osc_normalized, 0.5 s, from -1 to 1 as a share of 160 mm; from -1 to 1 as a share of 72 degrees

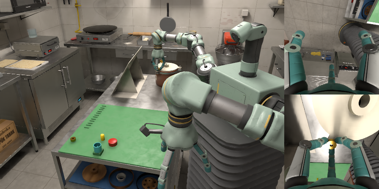R 41 -794 160, 0 0 -100, -42 91 0, 24, tips 0 -20 146, 16 9 146, -18 10 146. L 490 236 303, 0 0 -100, 0 -100 0, 142, tips 0 82 147, 71 -41 147, -71 -41 147. Base. Camera 753 643 779, -33 -82 -46, -92 39 -3

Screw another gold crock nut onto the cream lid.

[0.001, 0.004, 0.000, 0.001, 0.000, -0.785, 0.88, 0.000, 0.000, 0.000, -0.005, 0.003, -0.008, -0.002, -0.005, -0.006, 0.000, 0.000, 0.000, 0.000, 0.000, 0.000, -1.00, 0.000, 0.000, 0.000, 0.000, 0.000, 0.000, 0.000, 0.000, 0.000, 0.000, 0.000, 0.000]
